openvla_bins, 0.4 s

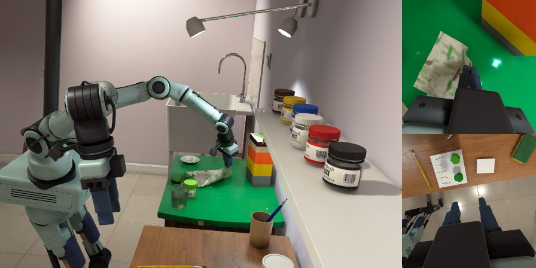R -183 156 758, 11 95 28, -4 29 -96, 39. L 122 131 1686, 12 77 62, 61 44 -66, 2. Camera 668, 6 -95 -29

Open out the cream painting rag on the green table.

128 128 128 128 128 128 106 152 167 115 155 180 140 0
